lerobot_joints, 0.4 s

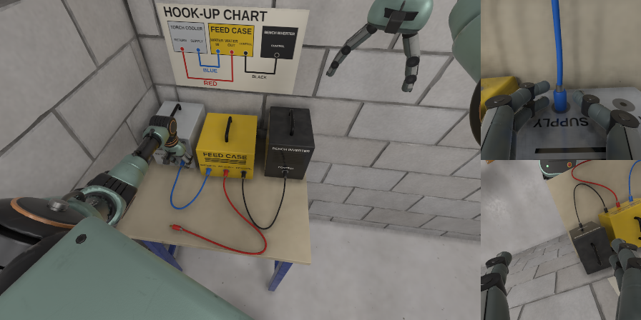R joints 109 -22 3 8 -111 -66, 624 5 1372, -1 0 -100, 0 100 0, 126, tips 0 -75 146, 12 74 147, -12 74 147. L joints 23 35 58 33 -79 -94, 520 542 882, 11 2 -99, -24 97 0, 29, tips 0 24 145, 12 -22 146, -12 -23 146. Torso joints 846. Base. Camera 123 39 1603, 57 31 -77, 47 -88 0
{"right_j1.pos": 109.3, "right_j2.pos": -22.2, "right_j3.pos": 3.4, "right_j4.pos": 7.7, "right_j5.pos": -111.4, "right_j6.pos": -66.1, "right_grip.pos": 100, "right_thumb_x.pos": 0.0, "right_thumb_y.pos": -74.9, "right_thumb_z.pos": 145.6, "right_index_x.pos": 11.5, "right_index_y.pos": 73.6, "right_index_z.pos": 146.7, "right_middle_x.pos": -11.5, "right_middle_y.pos": 73.6, "right_middle_z.pos": 146.7, "left_j1.pos": 22.7, "left_j2.pos": 35.3, "left_j3.pos": 57.8, "left_j4.pos": 33.0, "left_j5.pos": -79.0, "left_j6.pos": -94.1, "left_grip.pos": 23, "left_thumb_x.pos": 0.0, "left_thumb_y.pos": 23.9, "left_thumb_z.pos": 145.4, "left_index_x.pos": 11.5, "left_index_y.pos": -22.2, "left_index_z.pos": 146.4, "left_middle_x.pos": -11.5, "left_middle_y.pos": -22.7, "left_middle_z.pos": 146.5, "t1.pos": 846.0, "forward.pos": 0.0, "left.pos": 0.0, "turn_left.pos": 0.0}

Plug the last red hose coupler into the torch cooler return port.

{"right_j1.pos": 109.6, "right_j2.pos": -22.2, "right_j3.pos": 3.1, "right_j4.pos": 7.8, "right_j5.pos": -111.2, "right_j6.pos": -66.1, "right_grip.pos": 100, "right_thumb_x.pos": 0.0, "right_thumb_y.pos": -74.9, "right_thumb_z.pos": 145.6, "right_index_x.pos": 11.5, "right_index_y.pos": 73.6, "right_index_z.pos": 146.8, "right_middle_x.pos": -11.5, "right_middle_y.pos": 73.6, "right_middle_z.pos": 146.8, "left_j1.pos": 20.7, "left_j2.pos": 36.7, "left_j3.pos": 62.2, "left_j4.pos": 34.4, "left_j5.pos": -81.1, "left_j6.pos": -91.7, "left_grip.pos": 23, "left_thumb_x.pos": 0.0, "left_thumb_y.pos": 23.3, "left_thumb_z.pos": 145.4, "left_index_x.pos": 11.5, "left_index_y.pos": -22.2, "left_index_z.pos": 146.4, "left_middle_x.pos": -11.5, "left_middle_y.pos": -22.3, "left_middle_z.pos": 146.4, "t1.pos": 846.0, "forward.pos": 0.0, "left.pos": 0.0, "turn_left.pos": 0.0}
